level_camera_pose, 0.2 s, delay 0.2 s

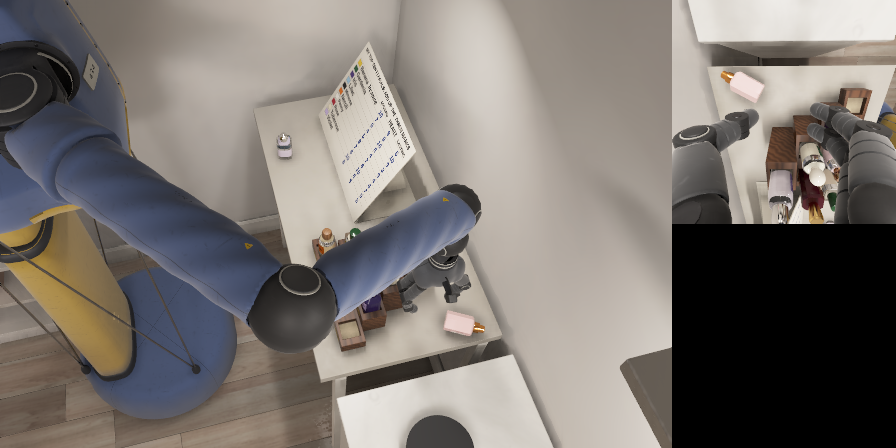R 226 1284 653, 0 100 1, -98 0 -18, 66, tips 0 -45 177, 15 43 178, -15 44 178. Base. Camera 1456, 1 83 55, 100 -1 0
R557821413500600501402500482066t500500500i500500500m500500500 B500500500

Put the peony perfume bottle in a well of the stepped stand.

R560823414500600501401500512068t500499500i500501500m500501500
